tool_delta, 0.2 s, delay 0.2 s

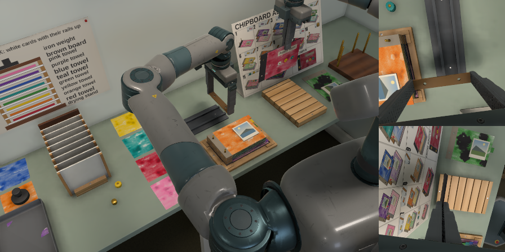R 302 747 1073, -1 100 0, 51 0 -86, 2. L 53 870 929, 0 100 1, -51 -1 86, 119. Camera 966, -5 73 68, 100 7 0

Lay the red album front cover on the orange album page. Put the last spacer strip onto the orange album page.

R473500421500500500498 L561389492501500500494
